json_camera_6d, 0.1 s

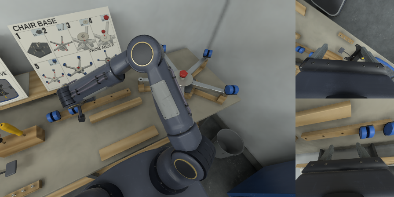R -317 7 698, -19 6 98, -94 29 -20, 72. L -492 259 336, 0 57 82, -58 67 -46, 110. Base. Camera 1508, 0 -57 -82
{"right": {"position": [-0.317, 0.007, 0.698], "rotation": [0.301, 0.954, -0.003, -0.935, 0.295, -0.197], "gripper": 0.072}, "left": {"position": [-0.492, 0.259, 0.336], "rotation": [0.811, 0.484, -0.329, -0.585, 0.667, -0.461], "gripper": 0.110}, "base": [0.000, 0.000, 0.000]}

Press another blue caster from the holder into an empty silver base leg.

{"right": {"position": [-0.369, 0.037, 0.682], "rotation": [0.322, 0.943, 0.089, -0.915, 0.334, -0.225], "gripper": 0.072}, "left": {"position": [-0.493, 0.259, 0.336], "rotation": [0.811, 0.484, -0.329, -0.585, 0.668, -0.461], "gripper": 0.110}, "base": [0.000, 0.000, 0.000]}
